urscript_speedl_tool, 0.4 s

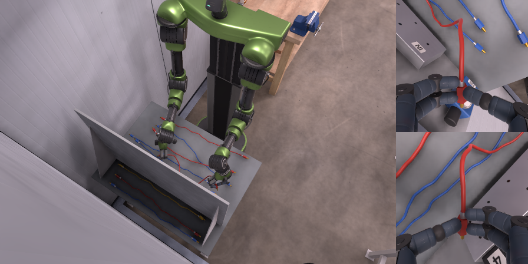R -270 1728 642, -13 90 -42, 30 -36 -88, 4, tips 0 -9 126, 12 12 130, -12 12 131. L 53 1659 435, -32 90 -29, 93 36 9, 4, tips 0 10 126, 12 -12 131, -12 -11 131. Base. Camera 2692, -3 91 42, 100 3 0

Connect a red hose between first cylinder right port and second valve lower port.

speedl(in_tool([0.092, 0.087, 0.069, -0.12, 0.23, -0.61]), a=5) # right
rq_move(255) # right
set_thumb([0.000, 0.003, 0.000]) # right
set_index([0.000, 0.000, 0.000]) # right
set_middle([0.000, 0.000, 0.000]) # right
speedl(in_tool([-0.013, -0.050, -0.053, 0.12, 0.23, 0.63]), a=5) # left
rq_move(255) # left
set_thumb([0.000, 0.000, 0.000]) # left
set_index([0.000, 0.000, 0.000]) # left
set_middle([0.000, 0.000, 0.000]) # left
set_base([0.000, 0.000, 0.000])
